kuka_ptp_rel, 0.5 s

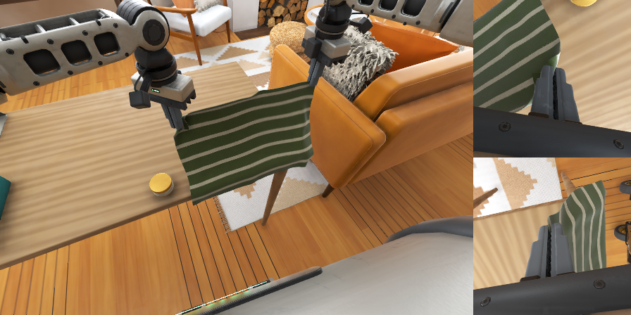R joints 90 51 -95 69 -88 86 -78, 532 -372 191, 0 0 -100, -99 -11 0, 2. L joints 87 12 -92 75 88 -87 -155, 488 12 181, -1 0 -100, 63 78 -1, 2. Torso joints 448. Base. Head -17 54. Camera 109 -22 530, 56 -17 -81, -29 -96 0

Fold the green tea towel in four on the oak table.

R: PTP_REL {A1 -1.11, A2 -6.54, A3 0.42, A4 -10.16, A5 0.31, A6 -0.35, A7 -3.61}
R: GRIP(0.3)
L: PTP_REL {A1 -0.78, A2 -2.14, A3 0.25, A4 -8.31, A5 -0.40, A6 0.37, A7 -6.15}
L: GRIP(0.0)
